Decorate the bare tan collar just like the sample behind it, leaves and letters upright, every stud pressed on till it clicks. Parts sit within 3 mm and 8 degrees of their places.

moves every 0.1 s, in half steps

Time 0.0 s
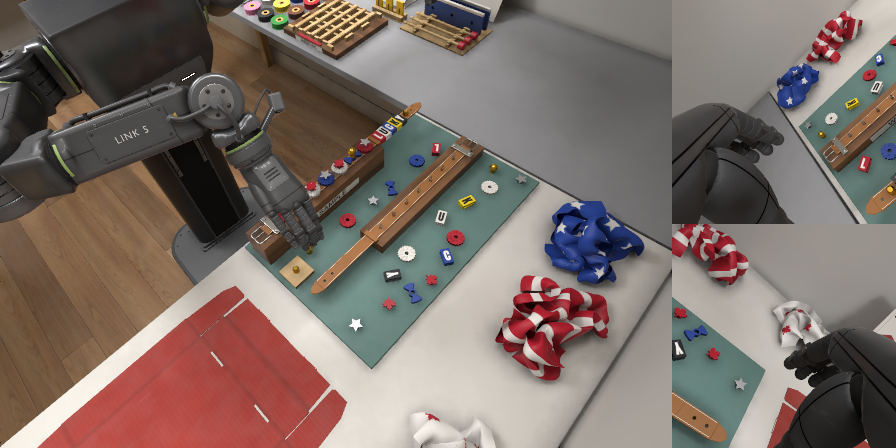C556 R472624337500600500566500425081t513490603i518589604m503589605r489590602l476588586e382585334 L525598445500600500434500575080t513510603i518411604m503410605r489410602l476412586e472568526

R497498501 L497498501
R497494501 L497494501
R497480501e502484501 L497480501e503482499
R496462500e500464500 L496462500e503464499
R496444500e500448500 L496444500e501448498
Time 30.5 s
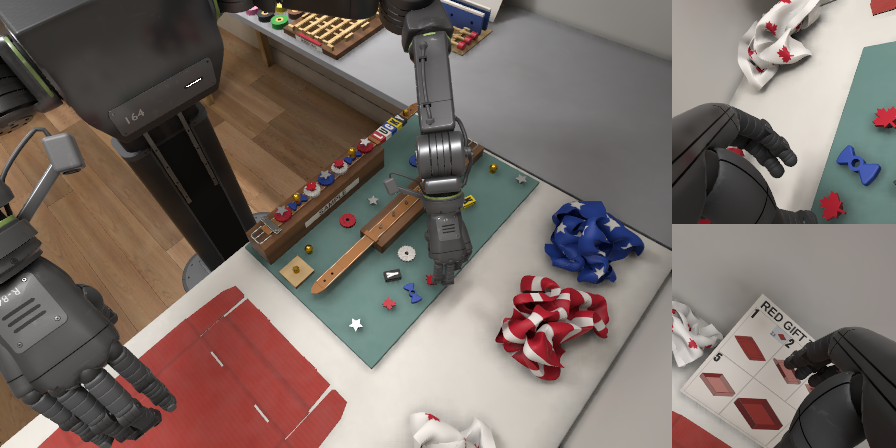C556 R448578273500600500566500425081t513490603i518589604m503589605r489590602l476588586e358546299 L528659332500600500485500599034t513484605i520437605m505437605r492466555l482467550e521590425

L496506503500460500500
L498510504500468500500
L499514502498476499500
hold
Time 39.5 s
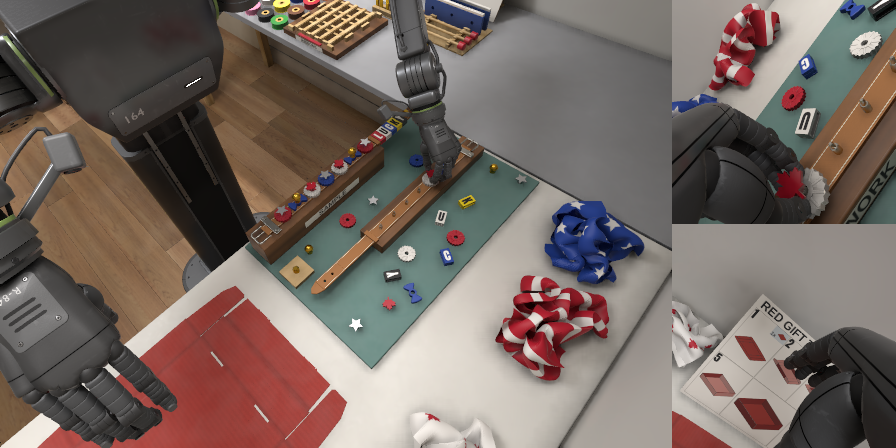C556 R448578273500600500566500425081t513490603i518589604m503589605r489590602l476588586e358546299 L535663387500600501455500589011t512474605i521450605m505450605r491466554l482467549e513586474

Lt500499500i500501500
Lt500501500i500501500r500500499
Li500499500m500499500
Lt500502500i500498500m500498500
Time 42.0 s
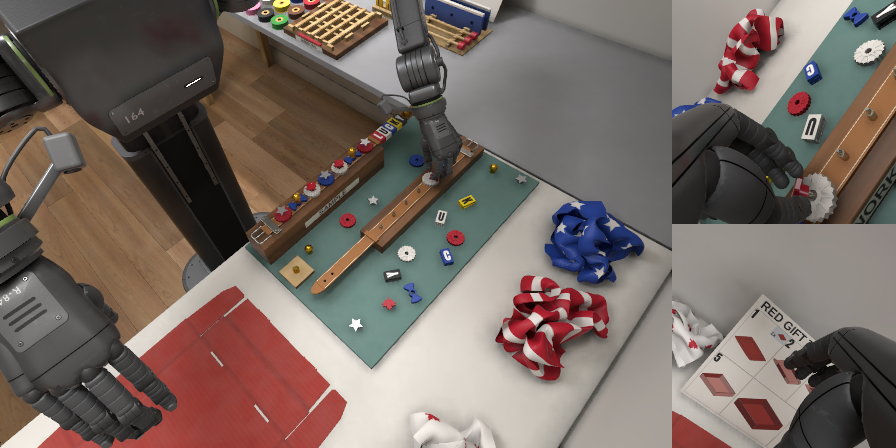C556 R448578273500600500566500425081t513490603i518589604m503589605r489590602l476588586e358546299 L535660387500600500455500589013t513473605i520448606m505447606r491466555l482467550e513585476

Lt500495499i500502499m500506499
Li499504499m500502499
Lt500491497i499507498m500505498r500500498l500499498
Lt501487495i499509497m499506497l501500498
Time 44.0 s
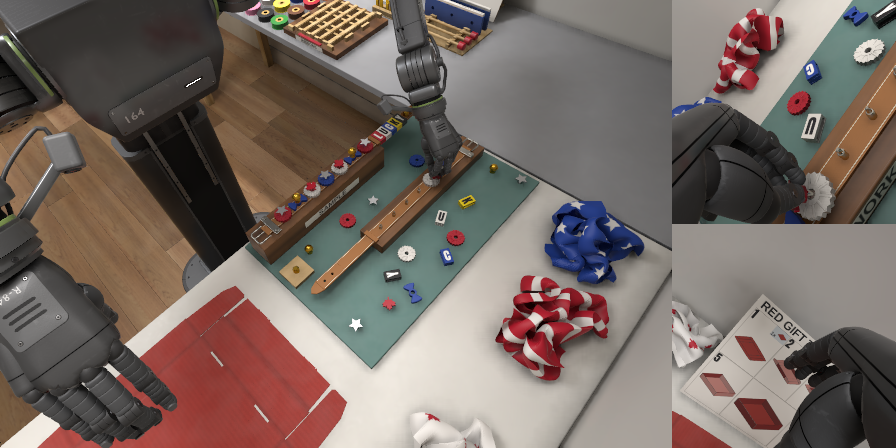C556 R448578273500600500566500425081t513490603i518589604m503589605r489590602l476588586e358546299 L535660388500600501455500589000t513464603i519455605m505456604r492465550l482466545e513585476

Lt500509501i501492501m501491501r500500502l500500502
Lt499517501i501485501m501486501r500501504l500500503
Lt499518501i500484501m500484501r500500503l500501502
Lm500488501r500500503l500500501
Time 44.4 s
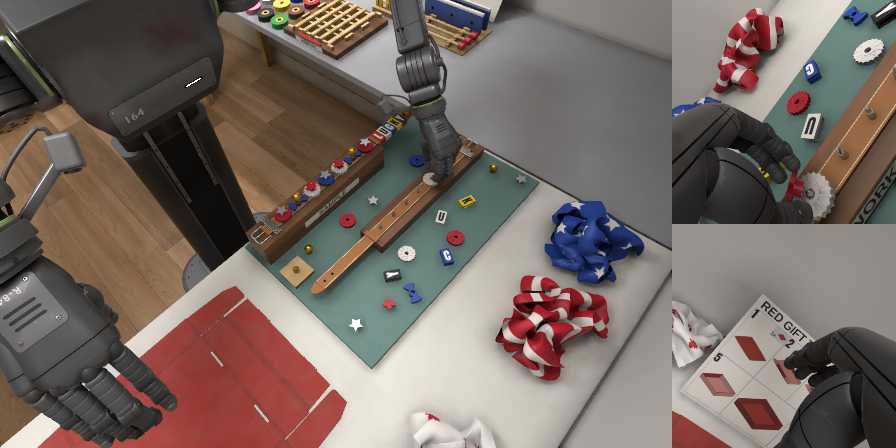C556 R448578273500600500566500425081t513490603i518589604m503589605r489590602l476588586e358546299 L535660388500600501455500589026t512480604i520440606m505441605r492466553l482467548e513585476

Lm500494500l500500501
hold
Lr500500501l500500501
Lr500501501l500500501
hold
L497502501l500500501
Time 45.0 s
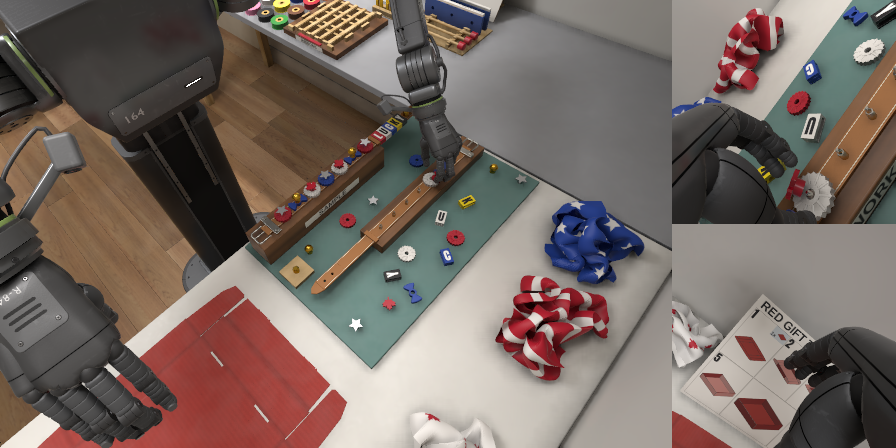C556 R448578273500600500566500425081t513490603i518589604m503589605r489590602l476588586e358546299 L535660388500600501455500589034t512484604i520437606m505437605r492466555l482467549e513585476

L498508499l500501501
L498514499
L499516502
L499514502
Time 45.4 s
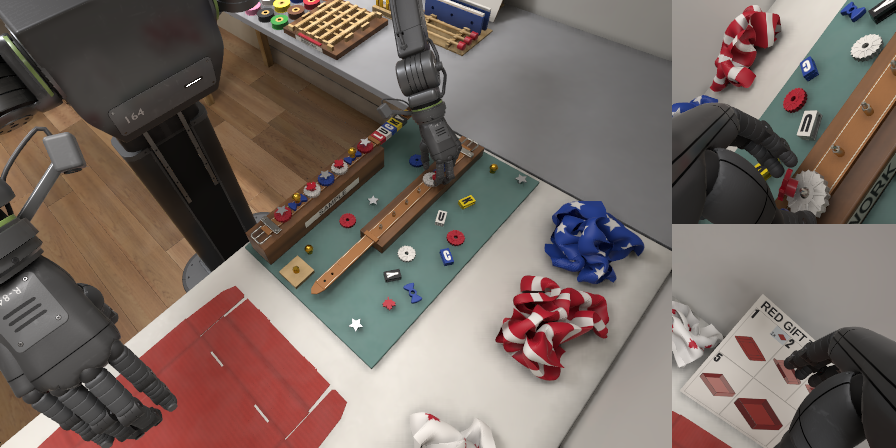C556 R448578273500600500566500425081t513490603i518589604m503589605r489590602l476588586e358546299 L535662387500600501455499589034t512484604i520437606m505437605r492466555l482467550e513586475

hold
hold
hold
hold
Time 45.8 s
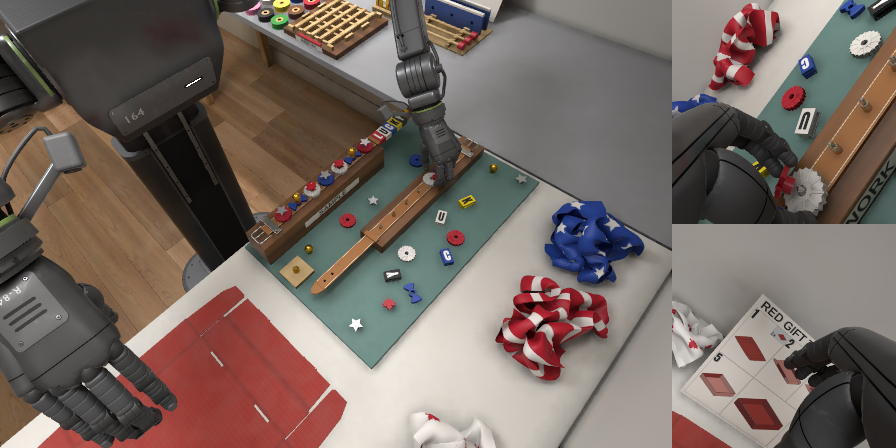C556 R448578273500600500566500425081t513490603i518589604m503589605r489590602l476588586e358546299 L535664387500600501455500589034t512484604i520437606m505437605r492466555l482467550e513586474

Lt501495500i500506499m500504500
hold
Lt500495500i500506500m500504500
Lt500496500i500504500m500504500
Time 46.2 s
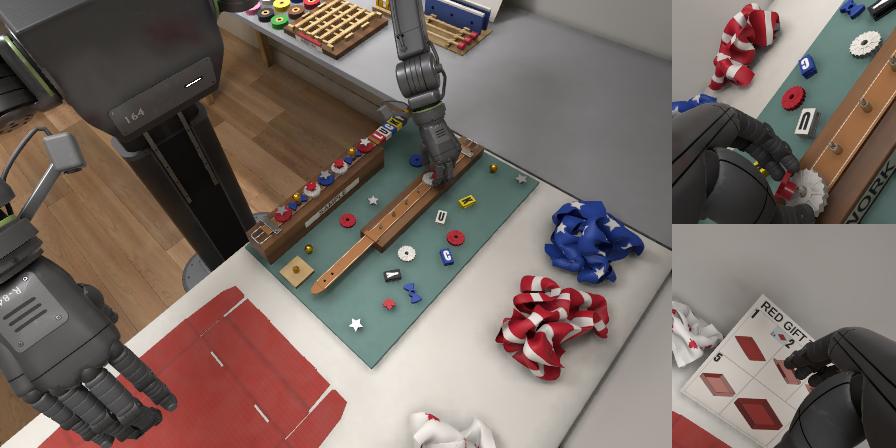C556 R448578273500600500566500425081t513490603i518589604m503589605r489590602l476588586e358546299 L535664387500600501455500589024t513479604i520443605m505441605r492466555l482467550e513586474

Lt500496500i500504500m500499500
Lt500496500i500505500
Lt500496500i500504500
Lt500496500i500504500
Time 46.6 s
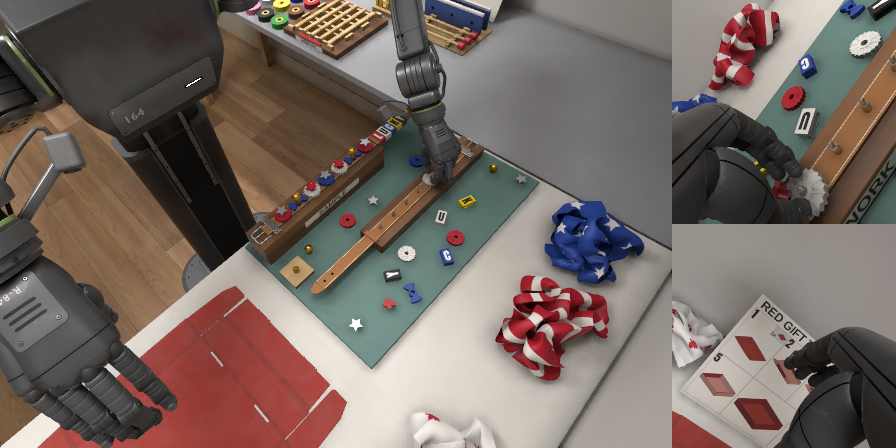C556 R448578273500600500566500425081t513490603i518589604m503589605r489590602l476588586e358546299 L535664387500600501455500589017t513474605i520448605m505440605r492466555l482467550e513586474

Lt500496500i500505500
Lt500496500i500505500
Lt500496500i500505500
Lt500496500i500505500
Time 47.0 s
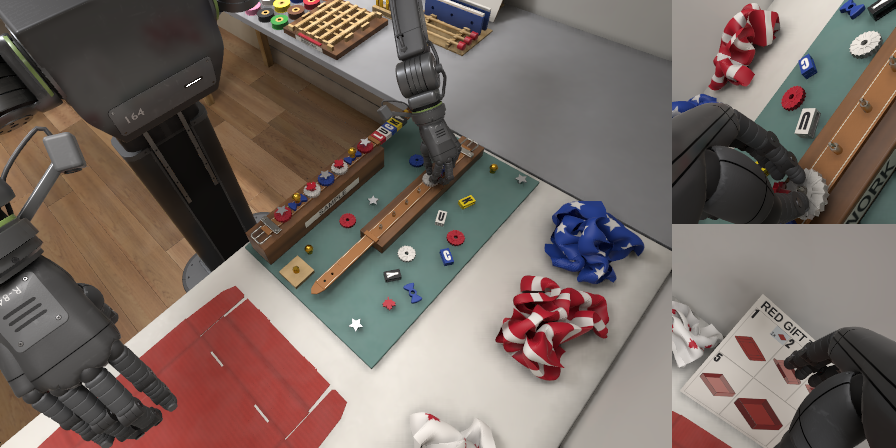C556 R448578273500600500566500425081t513490603i518589604m503589605r489590602l476588586e358546299 L535664387500600501455500589010t513470605i520454605m505439605r492466555l482467550e513586474

Lt500496500i500505500
Lt500496500
Lt500495500
Lt500498499i499503499m500501500
Lt500498499r500500499l501500499
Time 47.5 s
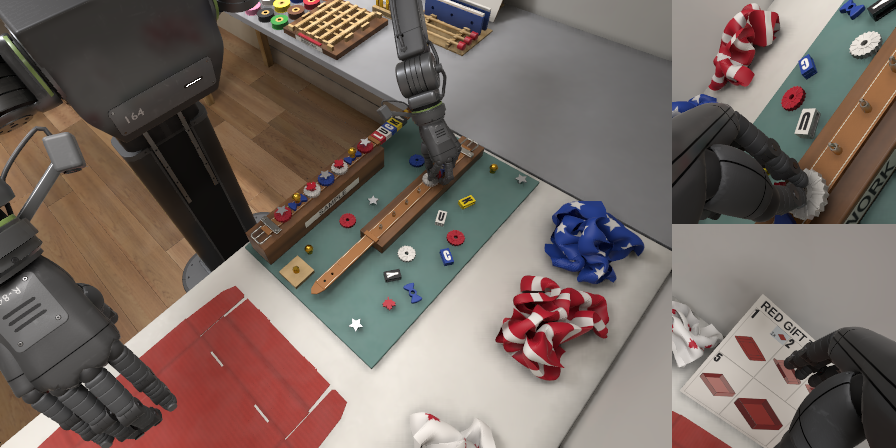C556 R448578273500600500566500425081t513490603i518589604m503589605r489590602l476588586e358546299 L535663387500600501455500589005t513466605i520457606m505440605r492466555l482467550e513586474

Lt500497499i499504499m500503500r500500498l501499498
hold
hold
Lr500499499l500500499
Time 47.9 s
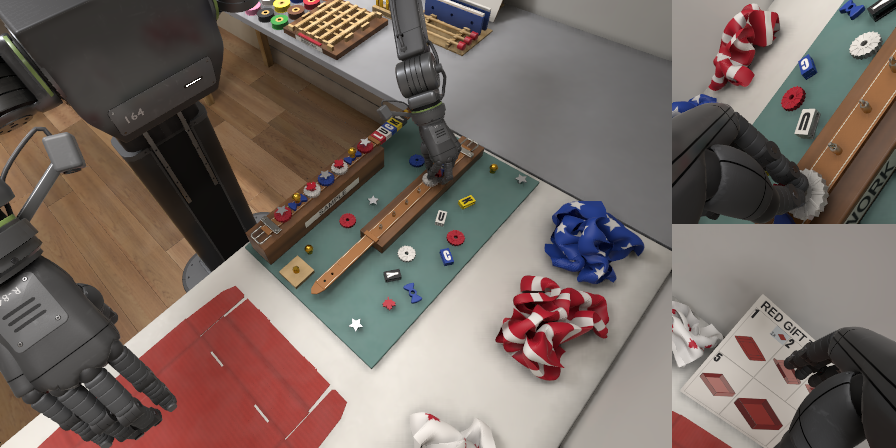C556 R448578273500600500566500425081t513490603i518589604m503589605r489590602l476588586e358546299 L534663387500600501455500589001t512465605i519460605m505442605r492466554l482467548e513586474

hold
hold
hold
L499496502
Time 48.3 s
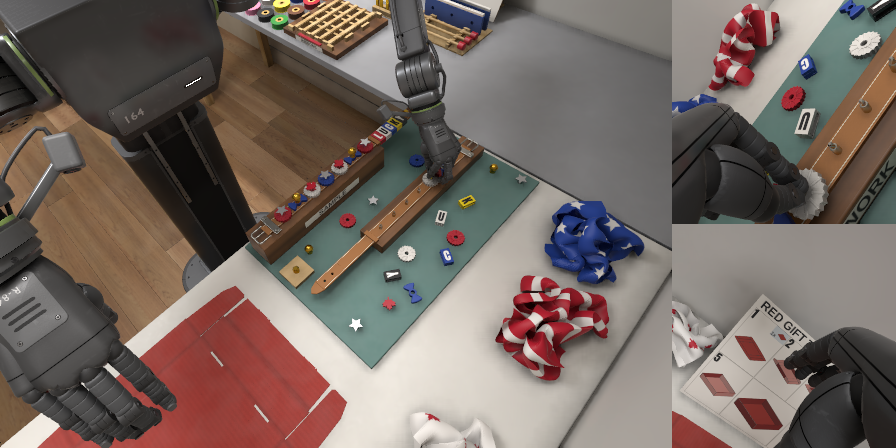C556 R448578273500600500566500425081t513490603i518589604m503589605r489590602l476588586e358546299 L534663387500600501455500589001t512465605i519462604m505442605r492466553l482467547e513586474

L499494502t501499499
L499492502t501498499l500500501
L498492499i501498501
Lr500500501
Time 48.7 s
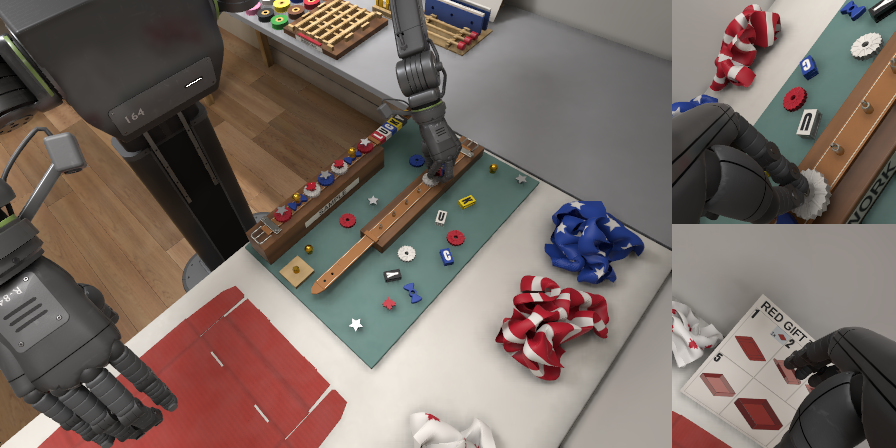C556 R448578273500600500566500425081t513490603i518589604m503589605r489590602l476588586e358546299 L535663388500600501455500589001t512465604i519461605m505442605r492466553l482467548e513586475

Lt501499500i500498500m500502500r500501503l500501502
L497498501t501498500i500499500m500504500
Lm500504500
Lm500504500
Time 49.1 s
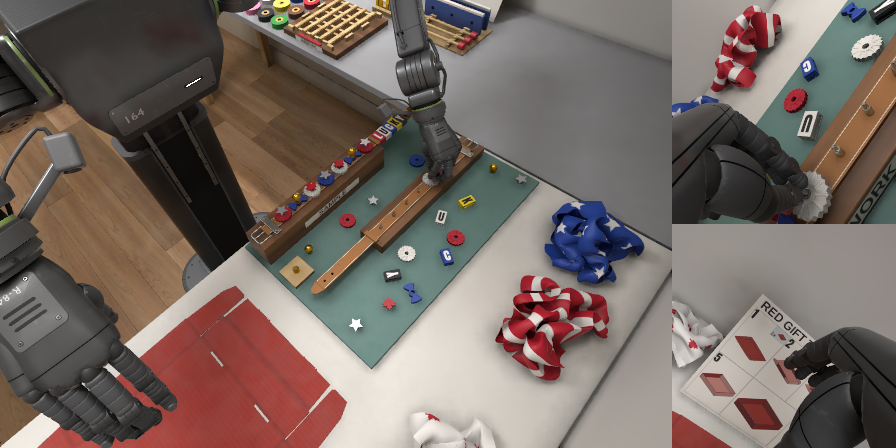C556 R448578273500600500566500425081t513490603i518589604m503589605r489590602l476588586e358546299 L535662387500600501455500589000t511464604i520458605m505446605r492467556l482468550e513585475

L499492502m500504500
L499476502m500505500
L504464502m500505500
L510456503m500505500
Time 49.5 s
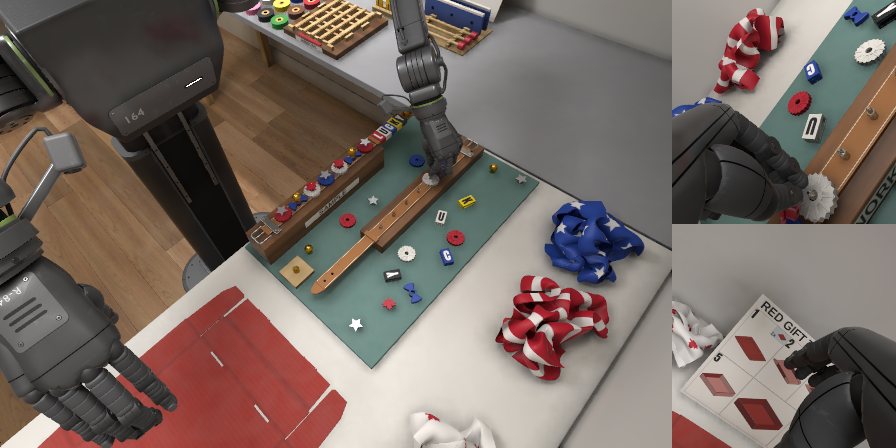C556 R448578273500600500566500425081t513490603i518589604m503589605r489590602l476588586e358546299 L535659388500600501455500589000t511464604i520458605m505451605r492467556l482468550e513585476

L519460503m500505500
L528470503m500505500
L528482503t501500500
Lt501499500m500500499r500500499
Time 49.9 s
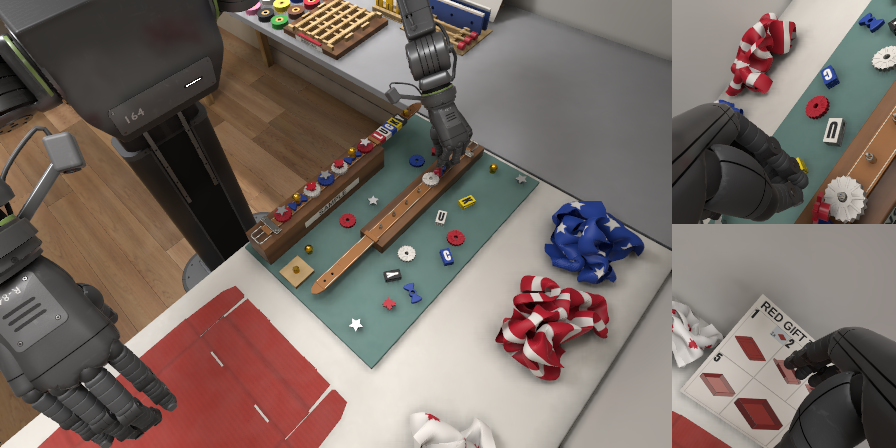C556 R448578273500600500566500425081t513490603i518589604m503589605r489590602l476588586e358546299 L539654388500600501455499589000t511464604i520458605m506455606r492467556l482468550e512584477

L506496501i500501500l500499499
hold
Lr500499499
hold
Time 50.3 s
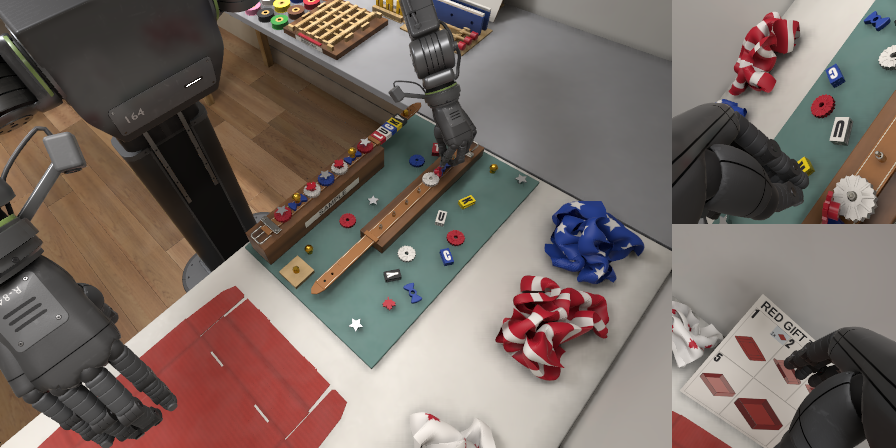C556 R448578273500600500566500425081t513490603i518589604m503589605r489590602l476588586e358546299 L540654388500600500455500589000t512464604i520458606m506454605r492466554l482467549e512584477

hold
Lt501504501i501494502m499503498
Lt501518503i501480503m499509488
Lt500530502i496463501m499513472
Lt501538499i493460497m499508464r500501501l500500501
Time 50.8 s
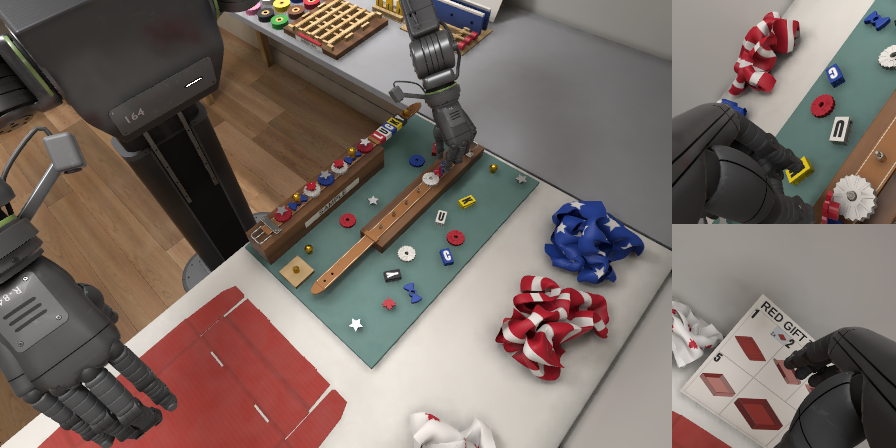C556 R448578273500600500566500425081t513490603i518589604m503589605r489590602l476588586e358546299 L540654388500600501455500589020t512484607i520435609m503466585r492466554l482467549e512584477

Lt501530497i493470496m501500471
Lt501521496i496482495m501498487
Li497491497m501499497
Lm500499498
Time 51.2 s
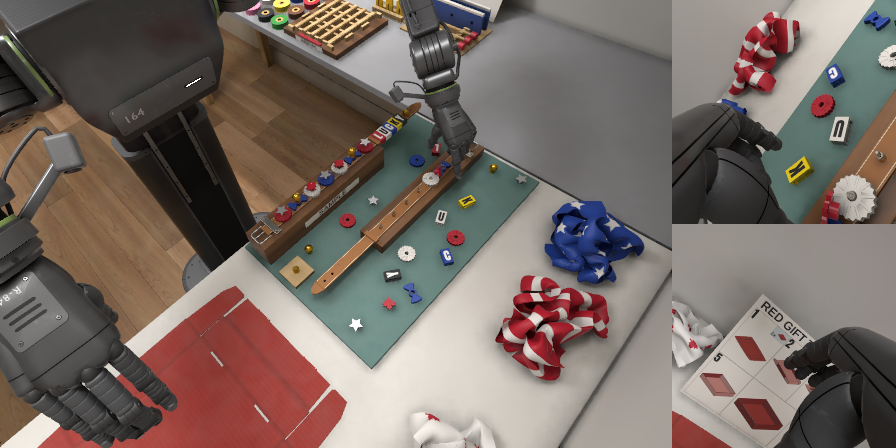C556 R448578273500600500566500425081t513490603i518589604m503589605r489590602l476588586e358546299 L540654388500600501455500589057t513509604i514414605m505464565r492467555l482467550e512584477

hold
L499498502497502501500t500491501i500507501m500499498
L499500502495510504500t500485501i500512501
L498502504493520510500t499485501i500511501
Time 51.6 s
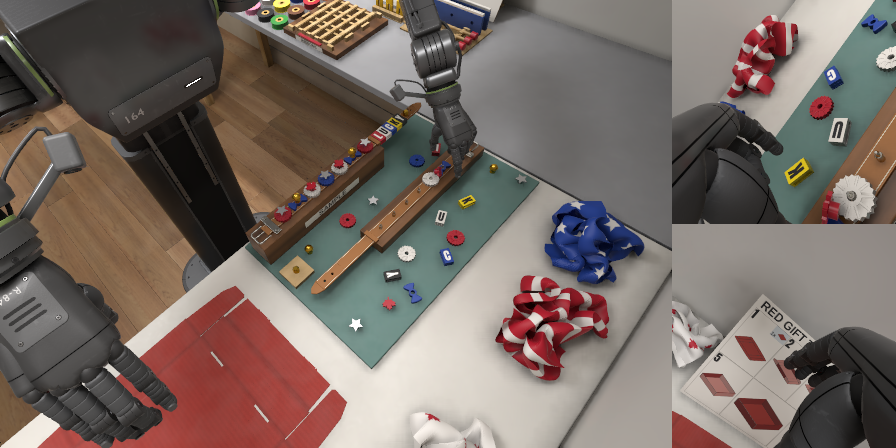C556 R448578273500600500566500425081t513490603i518589604m503589605r489590602l476588586e358546299 L540654388499600499458500591045t513500605i513421605m505463563r492467555l482467550e512584477

L498504504492530516500t500488500i500511500
L498504504490536519500t500488500i500513500
L500504504489540521500t500487500i500512500
L501504503489542521500t500488500i500512500
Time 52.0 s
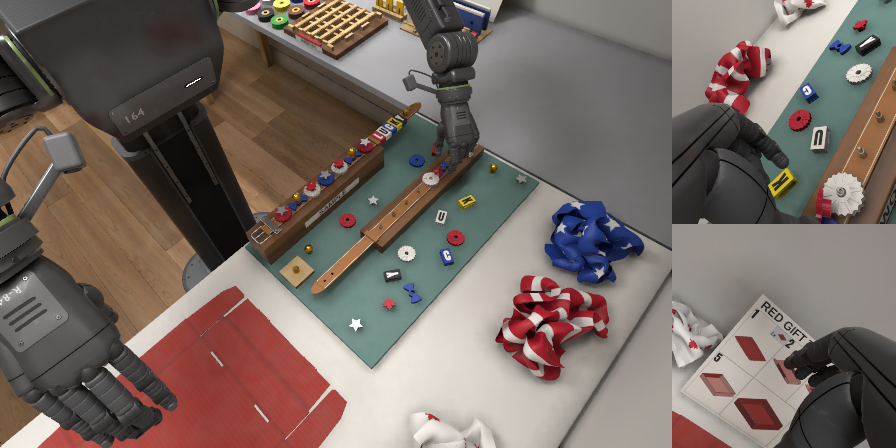C556 R448578273500600500566500425081t513490603i518589604m503589605r489590602l476588586e358546299 L540655389487599495477502597024t513485605i513434605m505463563r492467555l482467550e512584476

L499504502488542523500t500501500i500501500m500500499
L498502499490542524500t500503500i500501500m501500500e518510462
L497502501491542525500t500499500i500504500m501500500
L498502499494542524500i500505500m500500501
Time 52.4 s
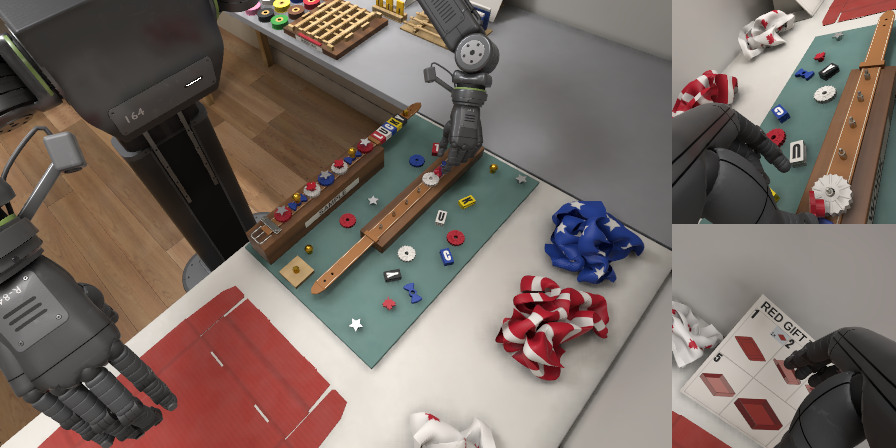C556 R448578273500600500566500425081t513490603i518589604m503589605r489590602l476588586e358546299 L539656389472596495502506600020t513485605i513439605m506463562r492467555l482467550e515586471

L497504501496544525500t500495500m499500500
L498504499497542523500t500498500
L498504499499542522500t500498500i500502500m500500499l501500499
L497504501500536521500l501500500e519518426
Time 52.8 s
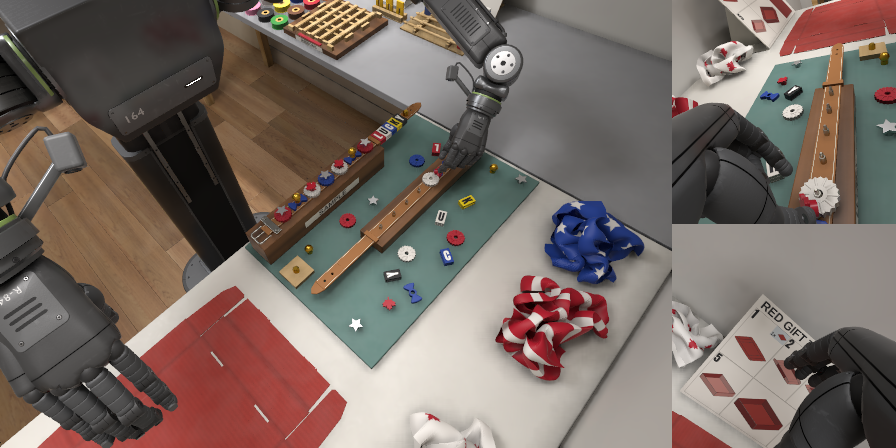C556 R448578273500600500566500425081t513490603i518589604m503589605r489590602l476588586e358546299 L539657389458591502525510596016t513481605i513442605m505463562r492467555l482467550e519590461

L497504501502530517500i500501500m501500500
L497500501502520510500m500500501
Li500499500
hold
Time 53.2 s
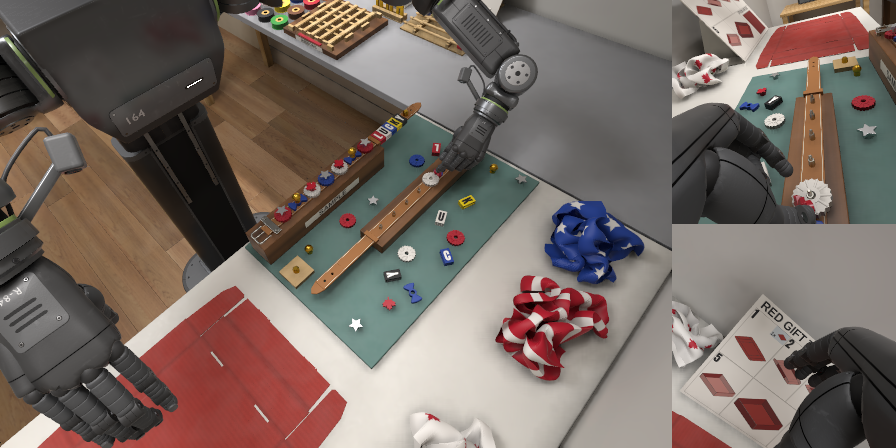C556 R448578273500600500566500425081t513490603i518589604m503589605r489590602l476588586e358546299 L539657389453588507535511593015t513480605i513442605m505464563r492467555l483467550e521591453

L497500501
hold
hold
hold
hold
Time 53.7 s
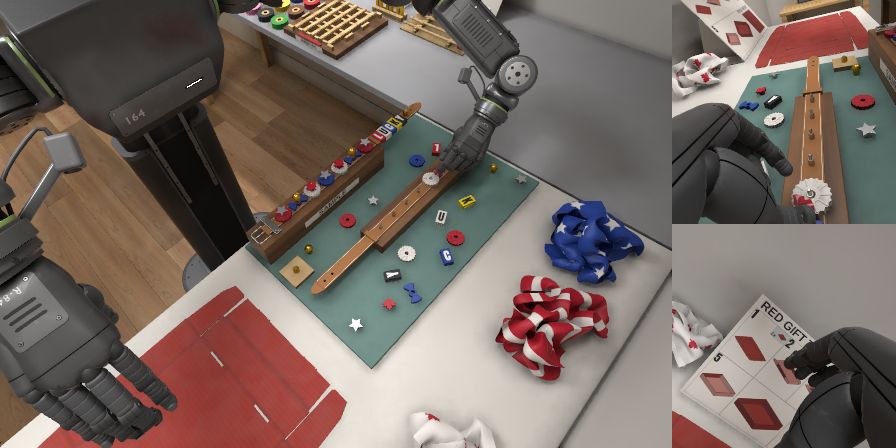C556 R448578273500600500566500425081t513490603i518589604m503589605r489590602l476588586e358546299 L539657389453588508535511593015t513480605i513441605m505463563r492467555l483467550e521592452

L497506501
L496516503
L496524503
L497524501
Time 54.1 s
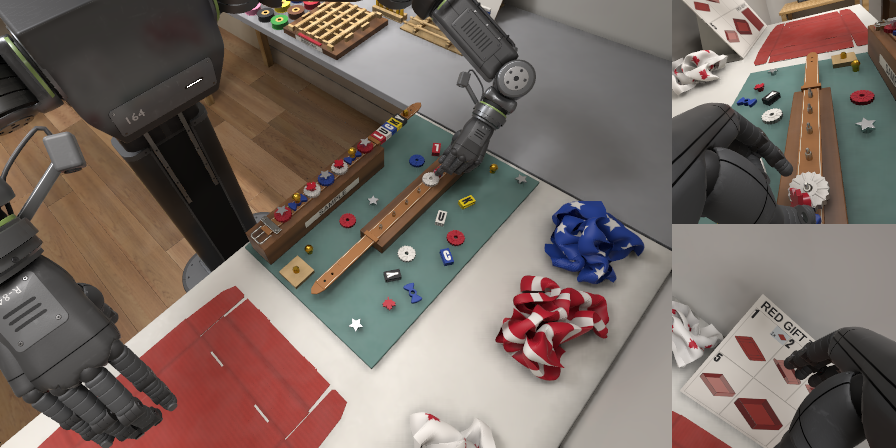C556 R448578273500600500566500425081t513490603i518589604m503589605r489590602l476588586e358546299 L539660389453588508535511593015t513480605i513441605m505464563r492467555l483467550e521593452

L497516501
L497506501500500500500
L497500501
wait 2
Lt500496500i500503500
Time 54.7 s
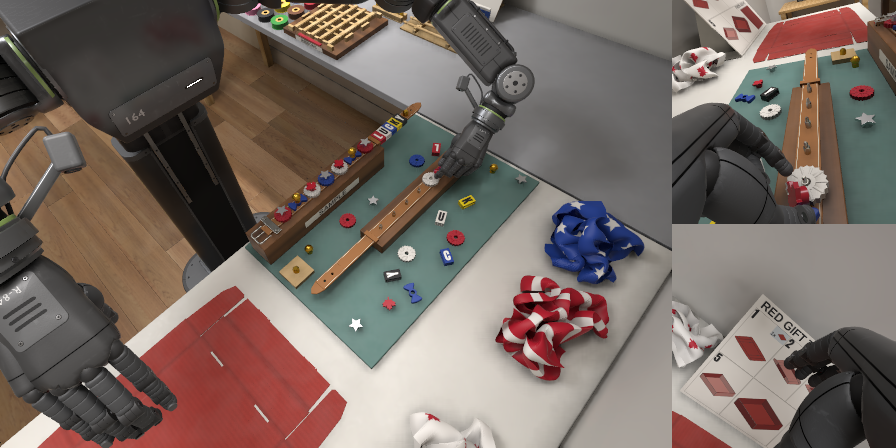C556 R448578273500600500566500425081t513490603i518589604m503589605r489590602l476588586e358546299 L539662389453588508535511593015t513480605i513441605m505464563r492467555l483467550e521594451

Lt500494500i500505500
Li500505500
Lt500495500i500505500
Lt500495500i500505500
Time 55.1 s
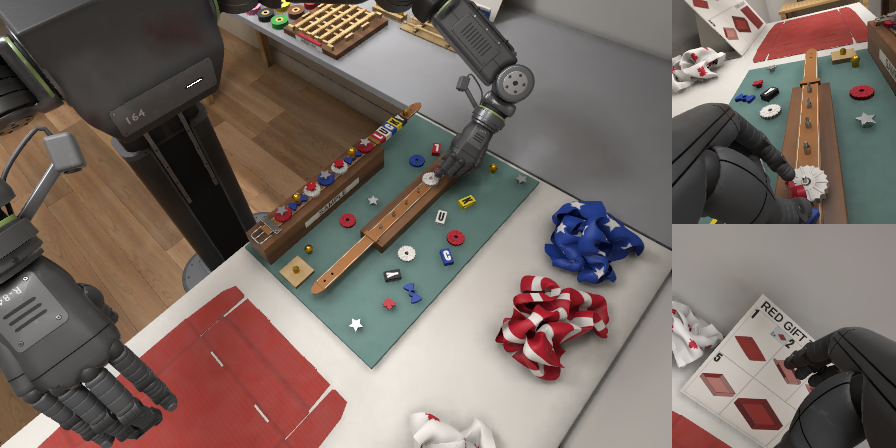C556 R448578273500600500566500425081t513490603i518589604m503589605r489590602l476588586e358546299 L539662389453588508535511593007t513475605i513446606m505464563r492467555l483467550e521594451

Lt499495500i500506500
Lt500497499i500504499
Lt500495498i501505498m500500498r499499498l500500499
Li501505498m500500497r500500498l500500498
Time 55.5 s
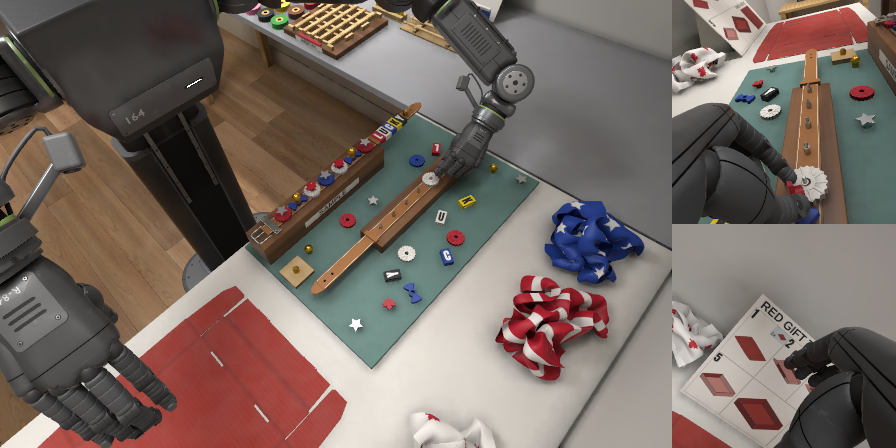C556 R448578273500600500566500425081t513490603i518589604m503589605r489590602l476588586e358546299 L539662389453588508535511593002t513472604i513449605m505463562r492466554l483467549e521594451

Lt500493499i501506499r500500497
Lt500494499m500500497l500500498
Lm500500497l500500498
Lr500499499
hold
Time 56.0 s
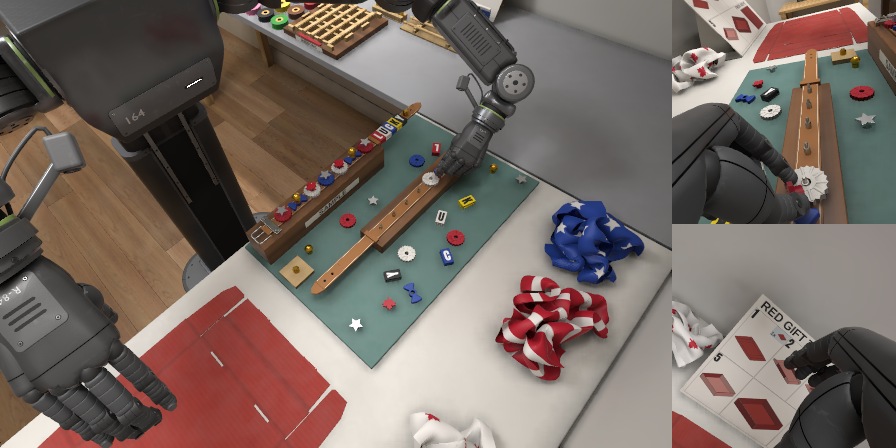C556 R448578273500600500566500425081t513490603i518589604m503589605r489590602l476588586e358546299 L539662389453588508535511593002t513471605i513450606m505463558r492466552l482467546e521594451

hold
L497494501t501493498i501506498r499499499
L497488501i501507498m500500499l500499499
L497484501i501506498r500499499
L497482501t499497499r500500499
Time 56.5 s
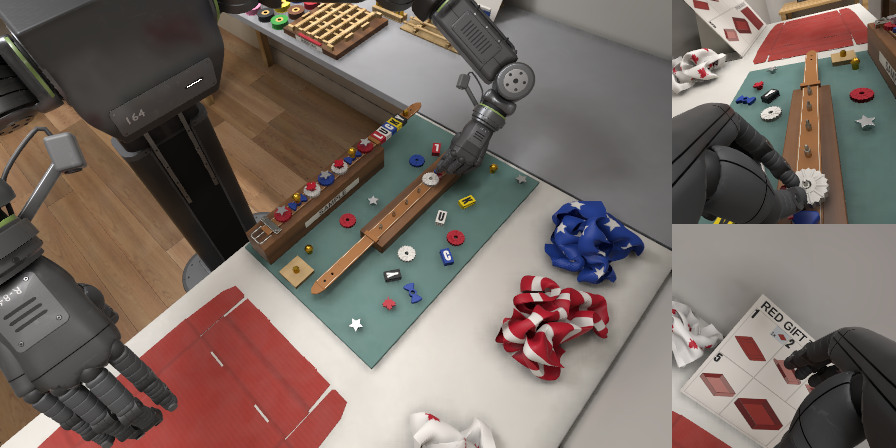C556 R448578273500600500566500425081t513490603i518589604m503589605r489590602l476588586e358546299 L539660389453588508535511593000t514466603i514455604m505463557r491465551l482466546e521593451

hold
Lt499502501i499498501m500500506r500501505l500502505
L497496501t500499501i500501501
Li500501501
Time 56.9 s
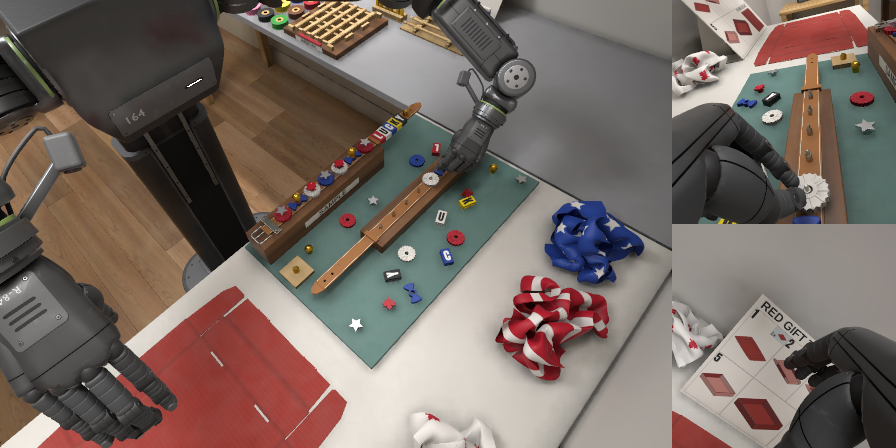C556 R448578273500600500566500425081t513490603i518589604m503589605r489590602l476588586e358546299 L539659389453588508535511593000t513467604i514454605m505464561r492466554l482467549e521593452

Lt500497500i501503500
Lt500499500i500502500
Lt500494498i501506498m500500498r500500499l501499498
L500496500t500495498r500500498l501500498
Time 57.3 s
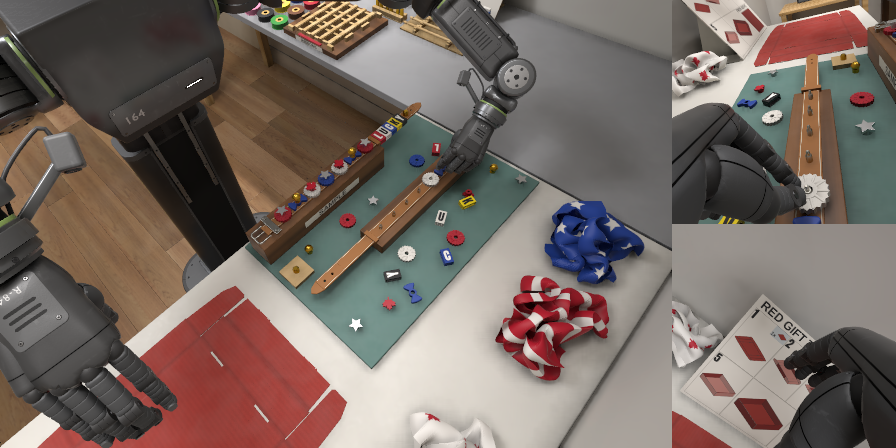C556 R448578273500600500566500425081t513490603i518589604m503589605r489590602l476588586e358546299 L539659389453588508535511593000t513465604i514456605m505463562r492466555l482467549e521593452

L505490498496494500500t500500499i500500499r500500499
L513486498490486502500t500507500i499493500m500500501l500500501
L521488495485476503500t500510500i498489500r500500502
L529494493481470501500t500509501
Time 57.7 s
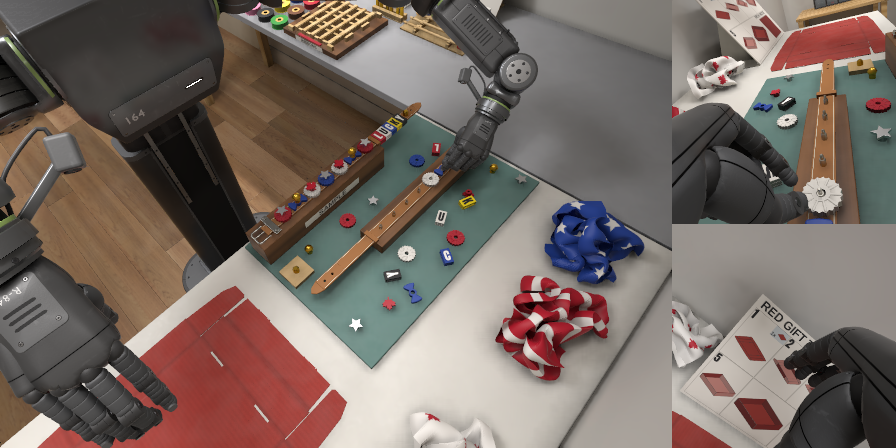C556 R448578273500600500566500425081t513490603i518589604m503589605r489590602l476588586e358546299 L541657389452588501529515594000t513470604i514451605m505463562r492466555l482467549e520593453

L536500492478464499500r500500501
L537504490476462499500e490526524
L537508490476460499500t500501500e487532525
L533516493477464497500e487536520
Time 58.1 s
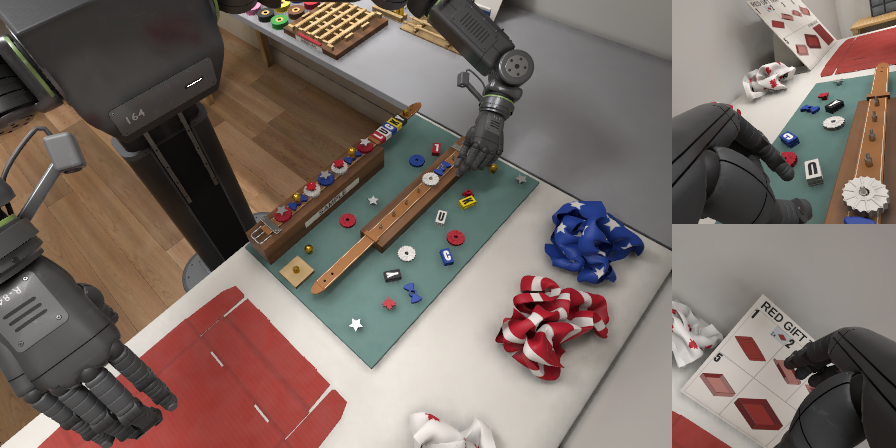C556 R448578273500600500566500425081t513490603i518589604m503589605r489590602l476588586e358546299 L548658386455586476506529595008t513476605i513445605m505463562r492466556l482467550e519596457

L525532495483472498500e487538507
L515544497488482498500e490544493
L508548493e491546479
L506542492e493542471
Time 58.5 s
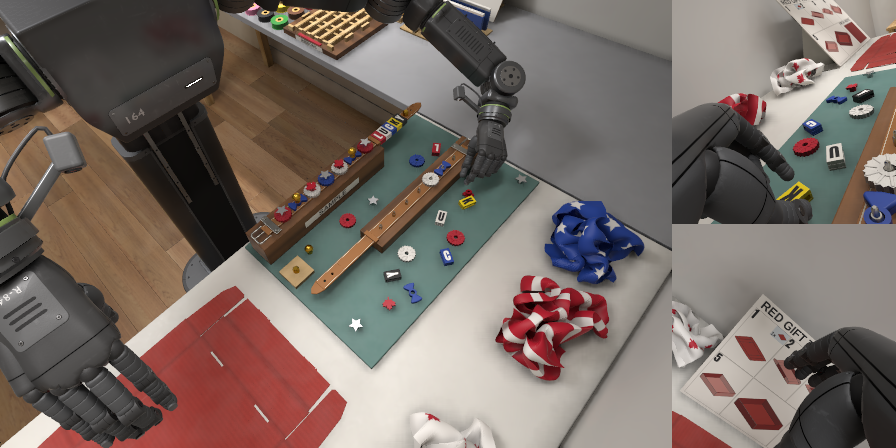C556 R448578273500600500566500425081t513490603i518589604m503589605r489590602l476588586e358546299 L551665384459584466497536593009t513476605i513445605m505463562r492466556l482467550e517603458

L506536489e493536467
L506528492e494530468
L503516495
hold
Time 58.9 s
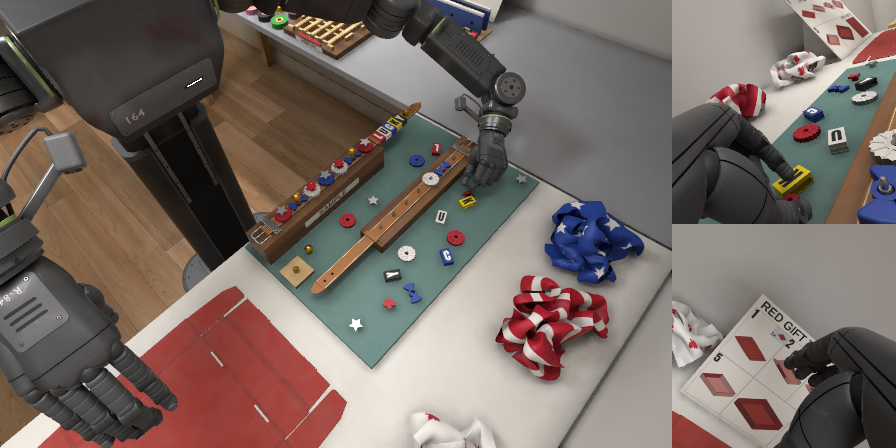C556 R448578273500600500566500425081t513490603i518589604m503589605r489590602l476588586e358546299 L553670383459584466497536593009t513476605i513445605m505463562r492466556l482467550e516608453

hold
hold
L497490501503494495500t500501500
L497482501505488491500
L496478500507478483500e493474564
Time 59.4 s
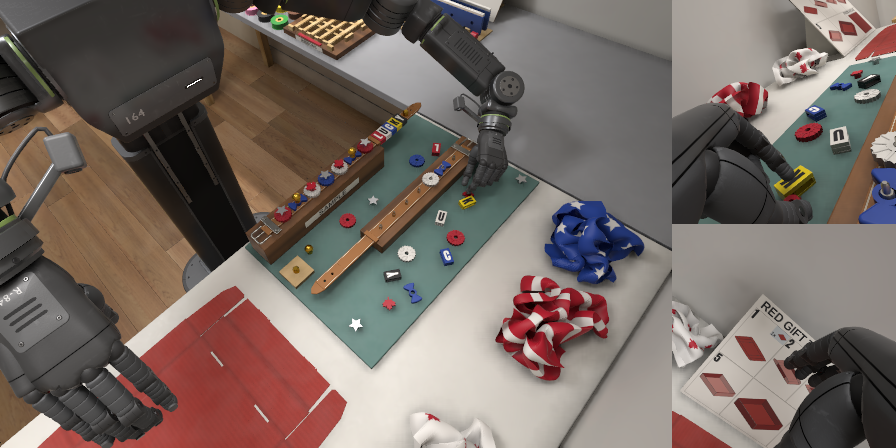C556 R448579273500600500566500425081t513490603i518589604m503589605r489590602l476588586e358546299 L553669383462586466495535594009t513476605i513445605m505463562r492466556l482467550e516607455

L493480501509470478500e488472573
L491484500511466474500e485472571
L494486499512464473500e486470561
L495490497512464473500
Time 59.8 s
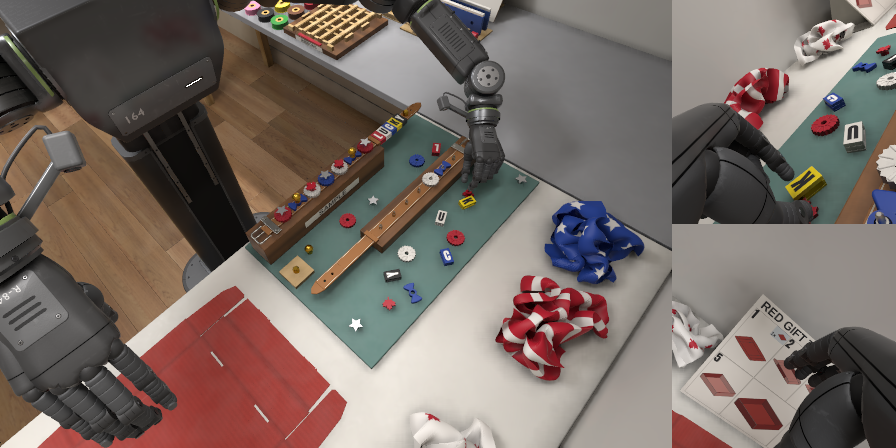C556 R448578273500600500566500425081t513490603i518589604m503589605r489590602l476588586e358546299 L553667383477591467484530594009t513477605i513445605m505463562r492466556l482467550e513602468

L495492497514466473500
L493492496512470477500
L495494497510476481500
L495496497510480485500
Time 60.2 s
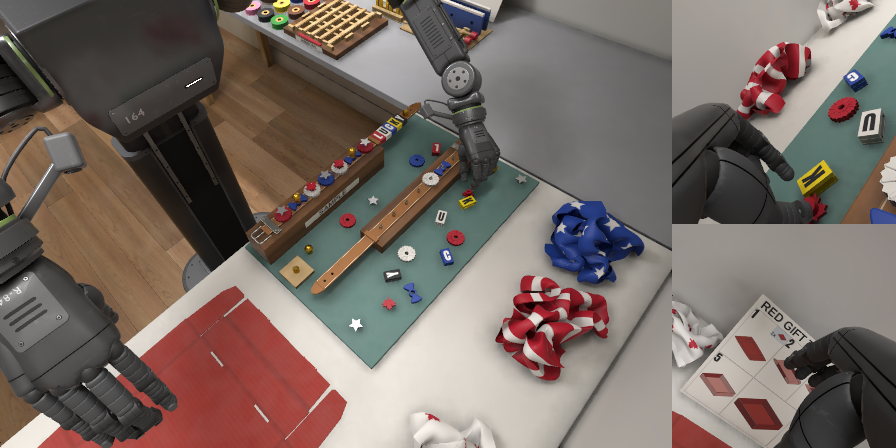C556 R448578273500600500566500425081t513490603i518589604m503589605r489590602l476588586e358546299 L553666383499596473469525591010t513477605i513445605m505463562r492466556l482467550e513595472

L496496500509482487500
L494496499508484489500
L495496497508484489500e504490497
L495496497509482487500
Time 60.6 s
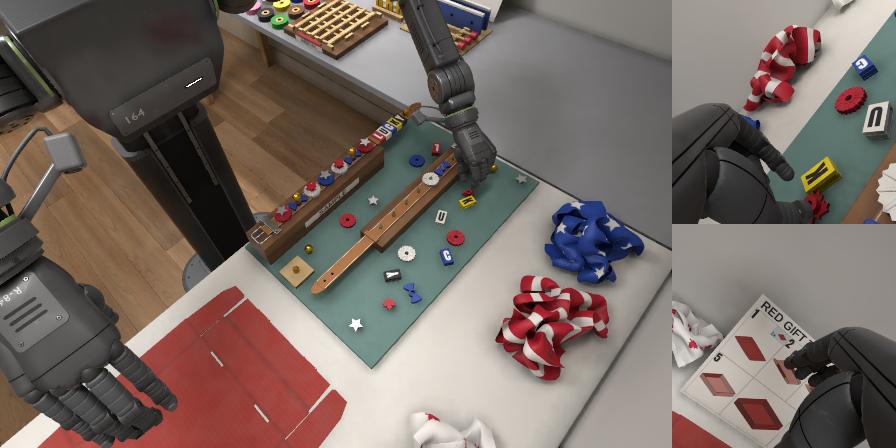C556 R448579273500600500566500425081t513490603i518589604m503589605r489590602l476588586e358546299 L552666383508597479462523589010t513477605i513445605m505463562r492466556l482467550e514591472

L497496496512480486500
L497496496516476483500
L498496495519472481500
L498496495521468477500
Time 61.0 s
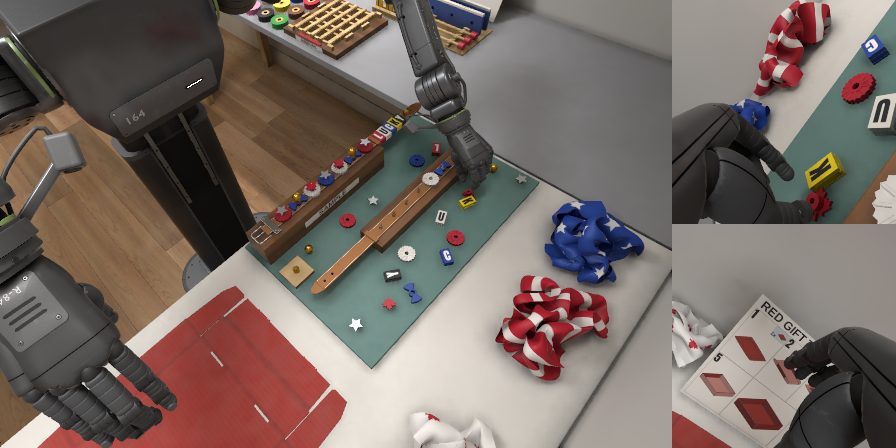C556 R448578273500600500566500425081t513490603i518589604m503589605r489590602l476588586e358547300 L553666382518598489452519586010t513477605i513445605m505463562r492466556l482467550e514593471

L497496494524466476500
L497496494527466476500
L497500494528466477500
L497500494529466479500
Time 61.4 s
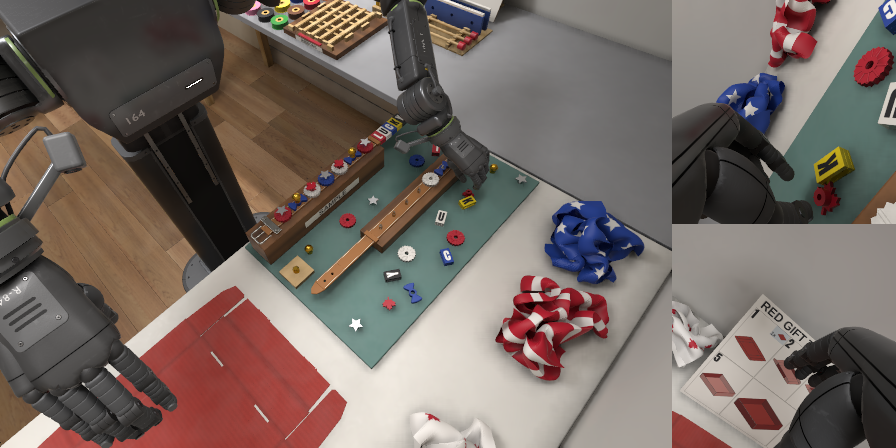C556 R448578273500600500566500425081t513490603i518589604m503589605r489590602l476588586e358547300 L553665382532595508438514577010t513477605i513445605m505463562r492466556l482467550e516597466

L497502494530466482500
L497502494532466483500
L495504493533468484500
L493506492532472487500e518490410
